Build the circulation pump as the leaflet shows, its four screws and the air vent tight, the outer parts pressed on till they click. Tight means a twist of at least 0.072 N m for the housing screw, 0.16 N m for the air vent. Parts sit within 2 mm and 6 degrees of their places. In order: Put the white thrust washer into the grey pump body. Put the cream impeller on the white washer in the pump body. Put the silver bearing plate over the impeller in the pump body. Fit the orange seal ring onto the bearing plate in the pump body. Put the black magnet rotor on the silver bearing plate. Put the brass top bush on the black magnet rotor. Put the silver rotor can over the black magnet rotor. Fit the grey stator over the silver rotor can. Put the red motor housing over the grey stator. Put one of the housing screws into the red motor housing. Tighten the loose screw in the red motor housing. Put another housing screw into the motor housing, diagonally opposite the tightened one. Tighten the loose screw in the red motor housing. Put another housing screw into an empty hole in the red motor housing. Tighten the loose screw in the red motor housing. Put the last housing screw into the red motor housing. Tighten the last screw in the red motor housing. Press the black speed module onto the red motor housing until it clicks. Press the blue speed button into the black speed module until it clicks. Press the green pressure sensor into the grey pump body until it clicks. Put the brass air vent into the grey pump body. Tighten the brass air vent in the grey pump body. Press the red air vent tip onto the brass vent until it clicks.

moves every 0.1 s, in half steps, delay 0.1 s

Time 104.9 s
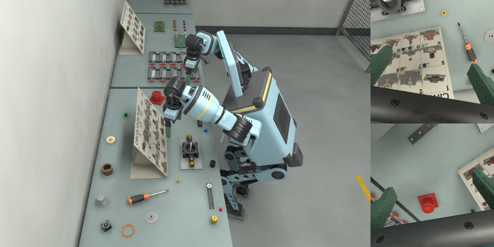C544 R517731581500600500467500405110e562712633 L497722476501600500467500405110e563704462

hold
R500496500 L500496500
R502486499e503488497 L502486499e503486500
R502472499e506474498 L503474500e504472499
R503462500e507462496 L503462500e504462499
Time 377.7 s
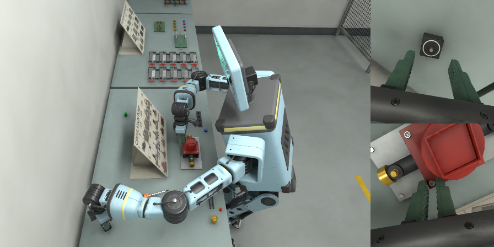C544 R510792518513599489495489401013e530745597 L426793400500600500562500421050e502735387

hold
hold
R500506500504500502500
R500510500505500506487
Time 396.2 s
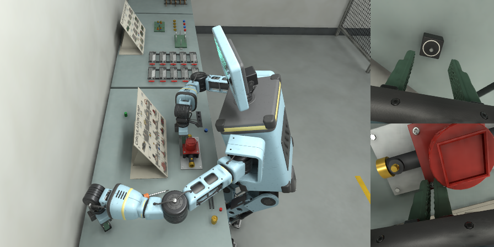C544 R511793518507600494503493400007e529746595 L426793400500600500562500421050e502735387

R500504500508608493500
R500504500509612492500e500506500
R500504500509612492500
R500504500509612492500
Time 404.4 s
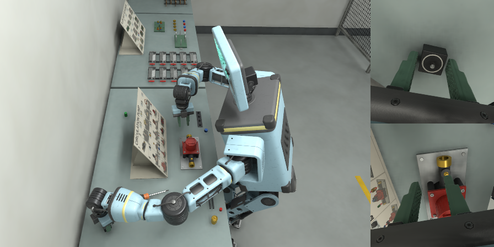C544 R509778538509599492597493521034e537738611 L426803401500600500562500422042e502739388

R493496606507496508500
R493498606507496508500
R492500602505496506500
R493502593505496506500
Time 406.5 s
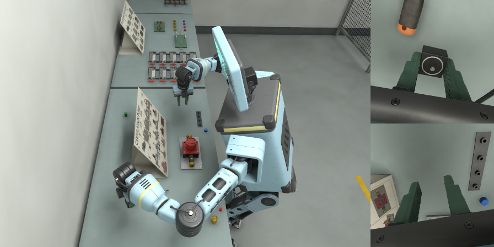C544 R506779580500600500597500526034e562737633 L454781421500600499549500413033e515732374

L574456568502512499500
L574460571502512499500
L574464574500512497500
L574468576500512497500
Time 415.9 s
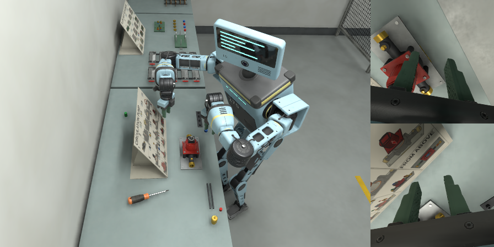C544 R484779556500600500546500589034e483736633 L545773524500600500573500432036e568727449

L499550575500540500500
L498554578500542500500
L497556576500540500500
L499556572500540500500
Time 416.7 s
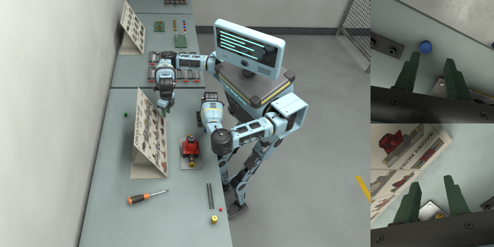C544 R484779556500600500546500589034e483736633 L544795553500600499526500403036e552740475

L501506504500504500500
hold
hold
L500518503
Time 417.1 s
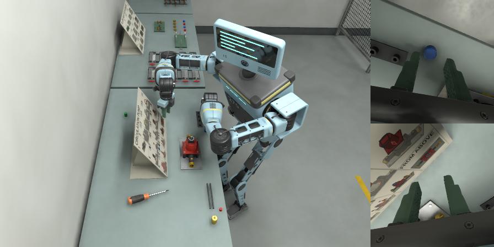C544 R484779556500600500546500589034e483736633 L544797554500600500522500402036e552742477

L500534506500500500492
L501534504e501512504
L498526501
L500514500
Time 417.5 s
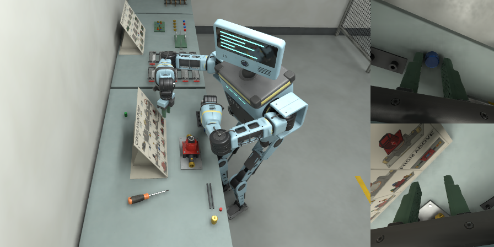C544 R484779556500600500546500589034e483736633 L544803555500600500522500402028e552744478

L500506500
L500502500
hold
L500500500500500500482
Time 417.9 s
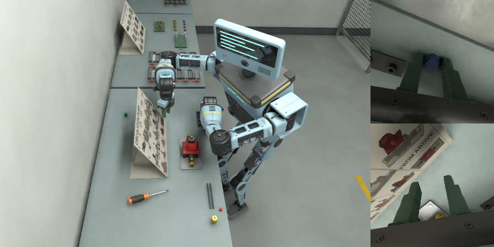C544 R484779556500600500546500589034e483736633 L544805555500600500522500402028e552745478

hold
hold
hold
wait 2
L493472485
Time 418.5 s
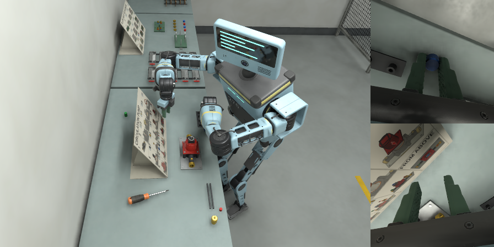C544 R484779556500600500546500589034e483736633 L544805555500600500522500402019e552745478

L485446471
L478432459
L474428451
L471426445
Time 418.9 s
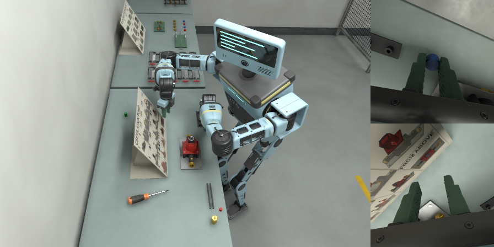C544 R484779556500600500546500589034e483736633 L541795549500600500522500402019e553740472

L470430441
L466434437500498500500
L464440433e524462458
L463448429500500500500e527466458
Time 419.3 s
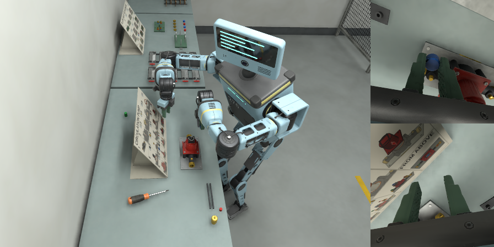C544 R484779556500600500546500589034e483736633 L534779536500600500522500403019e557731462

L461456428e529474460
L460468426
L461480428
L469496440
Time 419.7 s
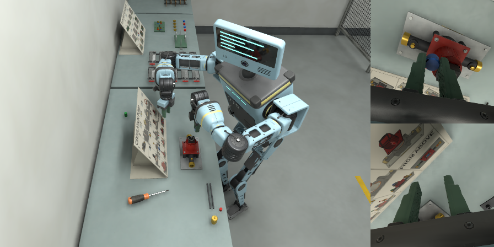C544 R484779556500600500546500589034e483737633 L526769520500600500522500403019e564725453

L476510454
L488510476
hold
L500500500
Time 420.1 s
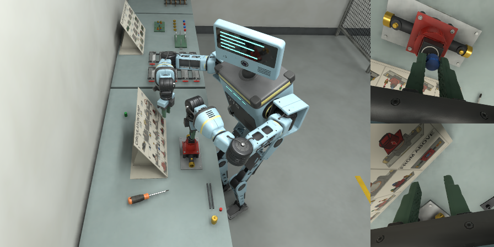C544 R484779556500600500546500589034e483737633 L521770510500600500522500403019e567726449

hold
hold
L498506504
L498512507
L498516507
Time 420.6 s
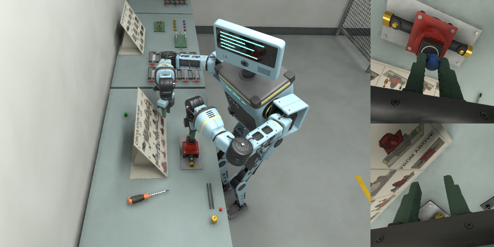C544 R484779556500600500546500589034e483737633 L520770510500600500522500403019e567726449

L500518503
L500516500
L500516500
hold
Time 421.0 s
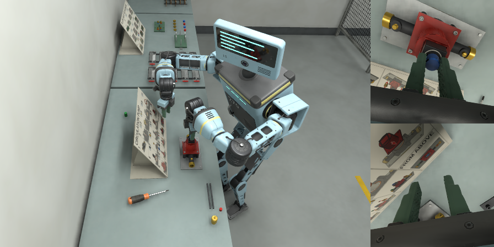C544 R484779556500600500546500589034e483737633 L520774512500600500522500403019e567728450

hold
L499510498
L499514498
L499518498
L499520498
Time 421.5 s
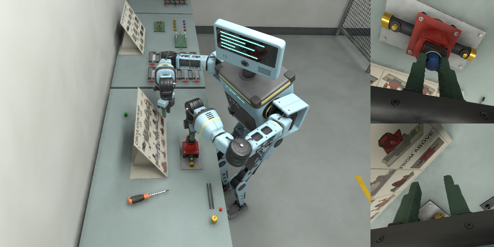C544 R484779556500600500546500589034e483737633 L520774512500600500522500403019e567729450

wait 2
L499506498
L499496498
L499492498
hold
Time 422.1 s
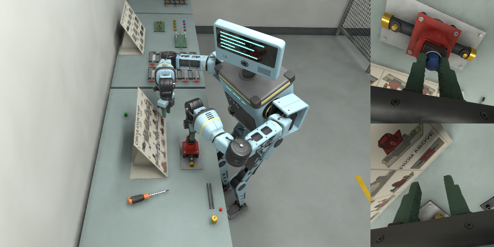C544 R484779556500600500546500589034e483737633 L520774512500600500522500403019e567729450

hold
hold
hold
L500492500
L501486502
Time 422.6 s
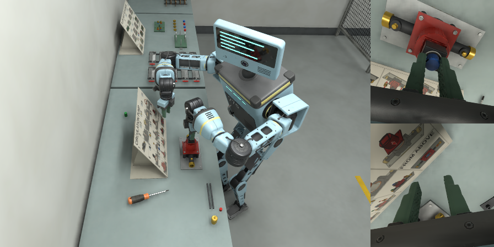C544 R484779556500600500546500589034e483737633 L520773511500600500522500403019e567728450

L501490502
hold
hold
L500512500
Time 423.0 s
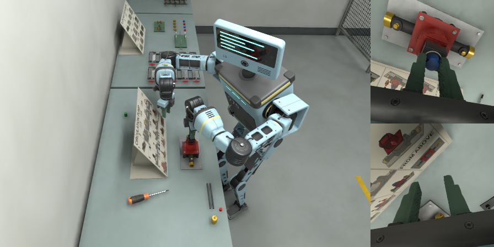C544 R484779556500600500546500589034e483737633 L520771511500600500522500403019e567727450

L500524500
L500520500
hold
hold
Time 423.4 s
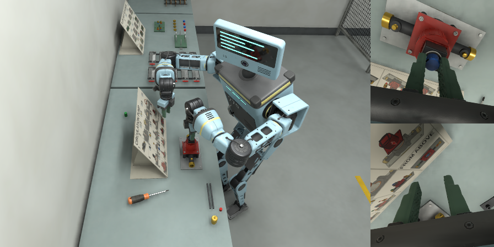C544 R484779556500600500546500589034e483737633 L520774511500600500522500403019e567729450

hold
L499512498e502498499
L499518498
L499522498
L499522498
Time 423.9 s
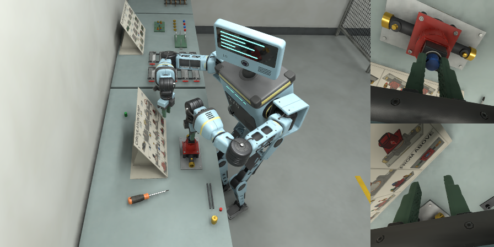C544 R484779556500600500546500589034e483736633 L520774511500600500522500403019e567728450

L499524498
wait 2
L499508498
L499494498
L499492498
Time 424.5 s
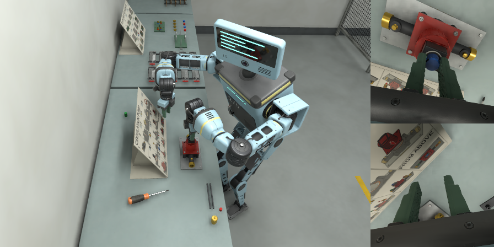C544 R484779556500600500546500589034e483737633 L520774512500600500522500403019e567728450

hold
hold
hold
L500492500
L500484500
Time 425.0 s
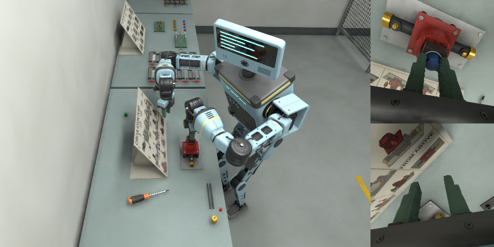C544 R484779556500600500546500589034e483736633 L520773511500600500522500403019e567728450

L500486500
hold
hold
hold
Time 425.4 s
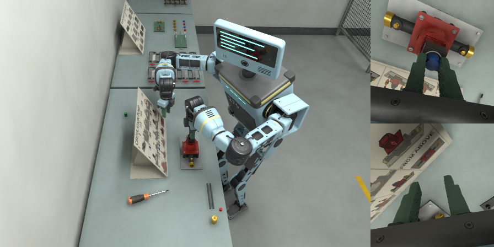C544 R484779556500600500546500589034e483736633 L520771511500600500522500403019e567726450

L500502503
L500506503
L500514500
L502518499
L502516499
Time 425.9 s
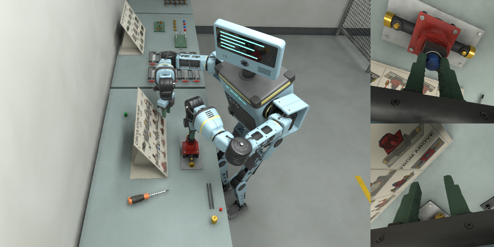C544 R484779556500600500546500589034e483736633 L520772512500600500522500403019e567727450

L500512500
hold
hold
hold
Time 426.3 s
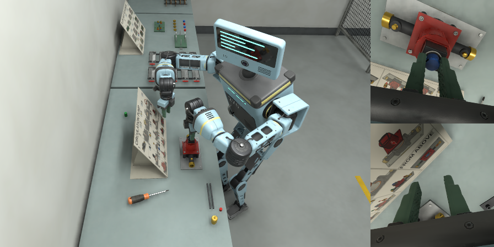C544 R484779556500600500546500589034e483736633 L520774511500600500522500403019e567728450

L500516500
L500524500
L500528500
L500530500
hold
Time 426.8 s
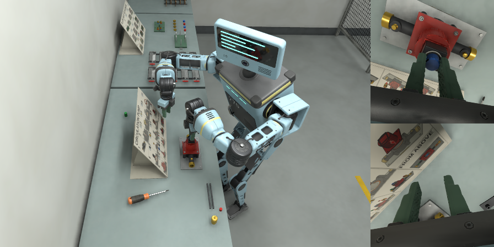C544 R484779556500600500546500589034e483736633 L520774512499600500522500403019e567729450

hold
hold
L500510500
L500496500
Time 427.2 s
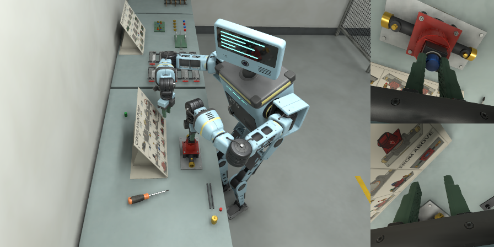C544 R484779556500600500546500589034e483737633 L520774512499600500522500403019e567729450

L500492500
hold
hold
hold
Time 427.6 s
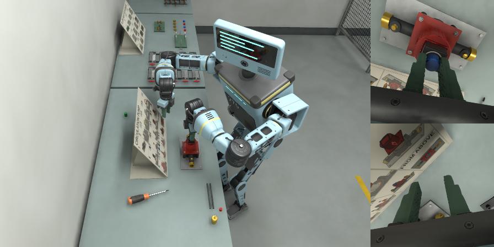C544 R484779556500600500546500589034e483737633 L520774512500600500522500403019e567729450

L500492500500500500510
L500492500500500500506
hold
hold
hold
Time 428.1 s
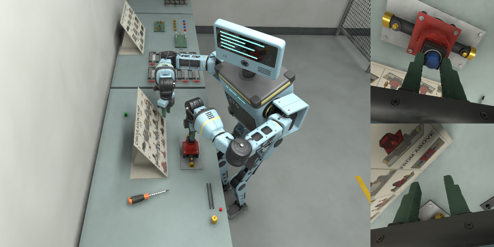C544 R484778556500600500546500589034e483736633 L520773511499600500523500403025e567728450

hold
hold
hold
R491484532 L499466498
R478466564 L502434490
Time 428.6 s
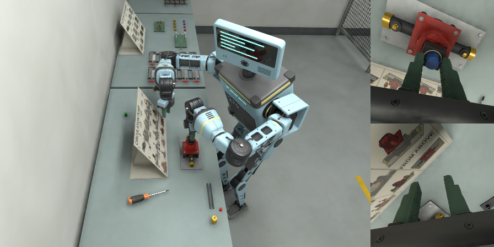C544 R484778557500600500546499589034e483736633 L520773511500600500522500403025e567728450

R470456584 L511440461500498500500e526464475
R464458589500502500500 L521470426502496499519
R452462586 L526496404
R441468582 L528514397500498500500
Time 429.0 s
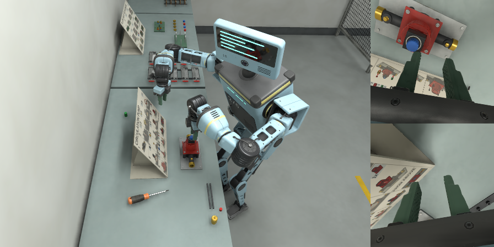C544 R476769576500600500547500588034e488732648 L523762500500600501524501403041e572722445

R428480575 L526520398
R416496565500502500500 L527518400499496498500
R406516541 L527520400499496498500e571510460
R401530520e487504479 L526522398e571506466
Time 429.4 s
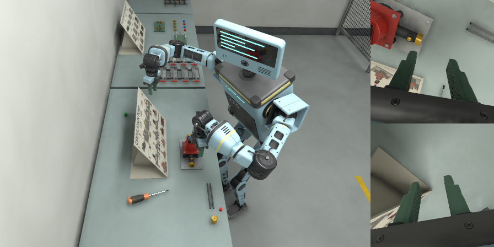C544 R459766591500600500547500588034e493731658 L529766478500600500526500403044e588726433

R402544500e479506460 L526524398500498500500e567510471
R405552484 L527526400500496500500e568512475
R411560471 L527528400e562512481
R415564462500502503500 L527528400497496500500e558510484
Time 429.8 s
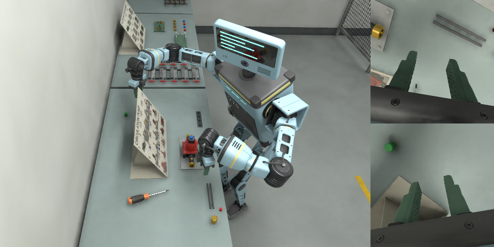C544 R438776590501600500547499588034e489732650 L535772456500600501528501404044e604729426

R424564457 L527528400e553510488
R432562458 L527530403500498500500e546510492
R446556465 L527530403500498500500e540508494
R464546473 L527532403500496500500e536508496
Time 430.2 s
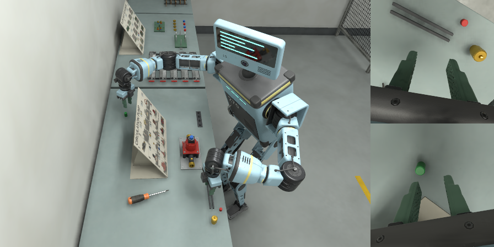C544 R424788583501600500548500588034e483737633 L540777436500600500530500404044e616731423

R481526484 L525532410
L523532417498498501500
R500500497 L519530433497498500500
R502502499500502500500 L513530454
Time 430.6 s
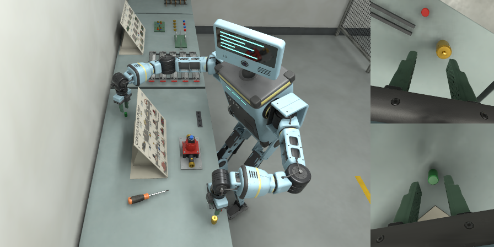C544 R419794580500600500548500588034e482739625 L545785414500600501532501405044e622733423

L506520476
hold
hold
hold
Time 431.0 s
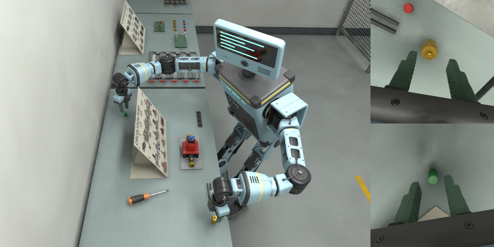C544 R419794580500600500549500587034e482739625 L547788410500600500532500405044e623734423

R503522497
R506542495500500500492
R506542498 L500500500
R502528499
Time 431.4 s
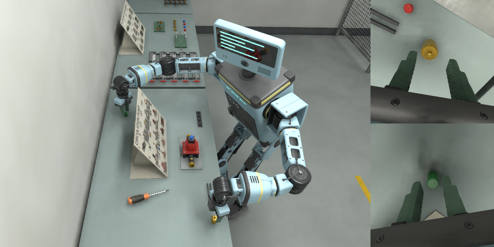C544 R420800579500600500549500587026e482741625 L547788410500600500532500405044e623734423

R500514500
R500506500
hold
R500500500500500500483
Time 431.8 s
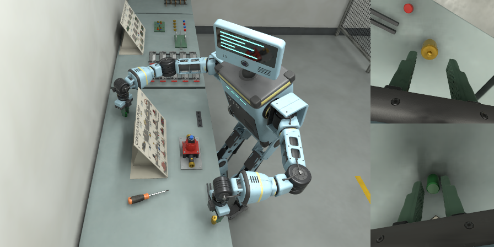C544 R420803579500600500549500587026e482743624 L547788410500600500532500405044e623734423

hold
hold
hold
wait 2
R500462500
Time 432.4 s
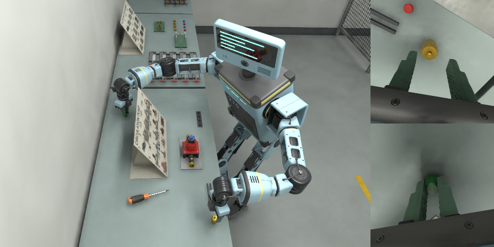C544 R420803579500600500549500587016e482743624 L547788410500600500532500405044e623734423

R501420502
R501398502
R506398500
R517398504
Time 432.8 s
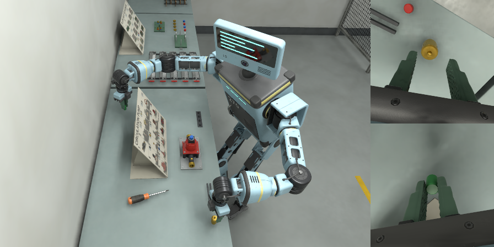C544 R420786579500600500549500587016e482737626 L547788410500600500532500405044e623734423

R532404509
R554416517
R574426521
R582434525e519476565
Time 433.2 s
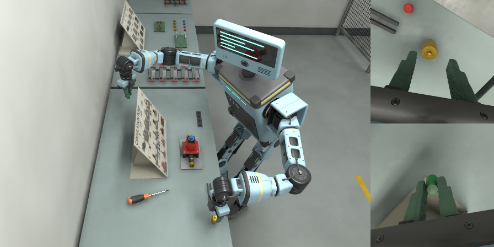C544 R429766582499600500549500587016e482729633 L547788410500600500532500405044e623734423

R585438525e522466563
R587442525e525458560
R589446524e528464557
R592446524e527468550
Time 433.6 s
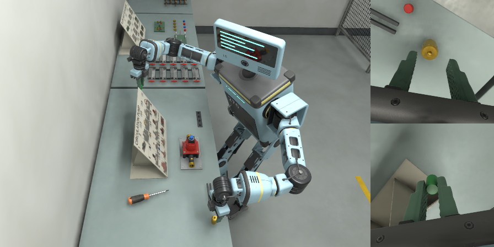C544 R448752587499600500549500587016e488722647 L547788410500600500532500405044e623734423

R591450520e524474543
R584454491e515474514
R576456456e500462484
R562462428e488452458
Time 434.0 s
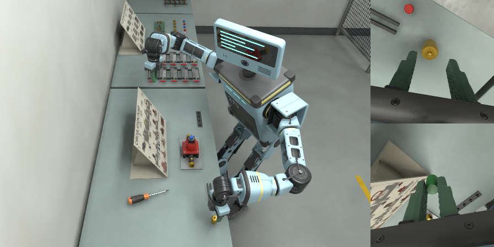C544 R467741588499600500549501587016e493716656 L547788410500600500532500405044e623734423

R553468412e483448441
R550470404499498498500e486442435
R549478407e487450427
R549484407
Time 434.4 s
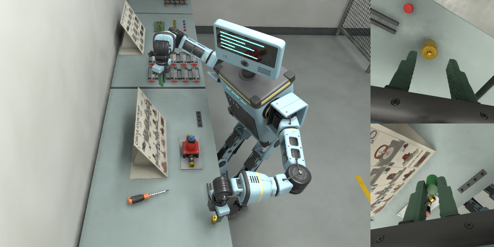C544 R479734569500600500548500588016e490704644 L547788410500600500532500405044e623734423

R548490406
R550494404
R551500406
R551506406
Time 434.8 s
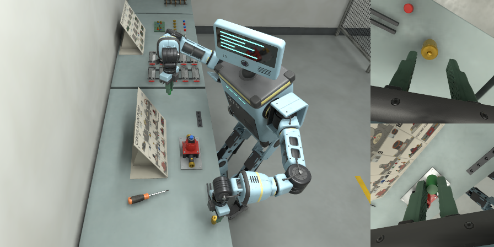C544 R490732548500600500548500588016e487697626 L547788410500600500532500405044e623734423

R551510406
R550516404e511486409
R548522406
R548526409
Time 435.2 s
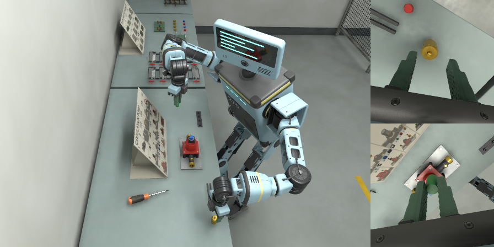C544 R501735527500600500548500588016e488694605 L547788410500600500532500405044e623734423

R548530411
R546534413
R548540411
R546546413
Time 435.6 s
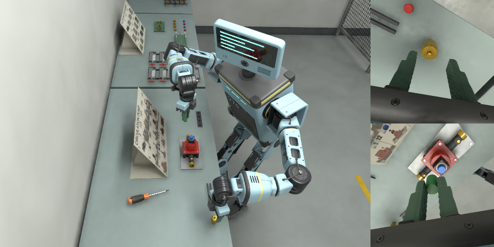C544 R511741510500600500548500588016e493695585 L547788410500600500532500405044e623734423

R543550418
R533568437
R522586458
R509600479
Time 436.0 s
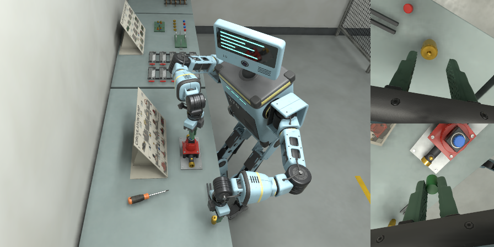C544 R521755492500600500548500588016e500701568 L547788410500600500532500405044e623734423

R500604494
R498598501
R498588501
R500570500500502500500
